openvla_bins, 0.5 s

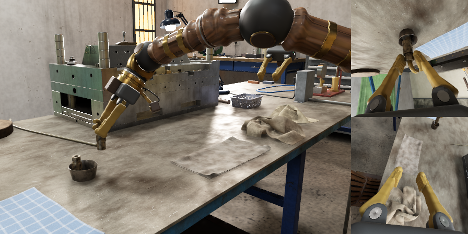R 304 -137 965, -53 76 -39, -72 -16 67, 35. L -179 28 714, -54 84 -4, 40 22 -89, 20. Camera 315, 0 -97 -24

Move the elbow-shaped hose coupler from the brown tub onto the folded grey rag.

128 128 128 128 128 128 89 211 125 159 129 137 130 0
